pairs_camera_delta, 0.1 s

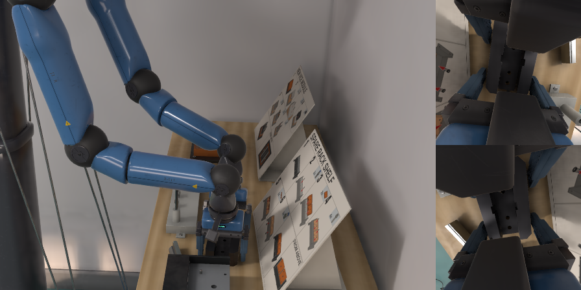R 10 265 1434, -2 83 55, 99 7 -8, 94. L 20 232 1507, -7 100 7, -99 -8 9, 94. Base. Camera 1700, 4 -91 -40

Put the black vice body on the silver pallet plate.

R: position x=+0 y=+1 z=+0 grip=-40 | L: position x=+0 y=+0 z=+0 grip=-40 | base forward=+0 left=+0 turn_left=+0.0
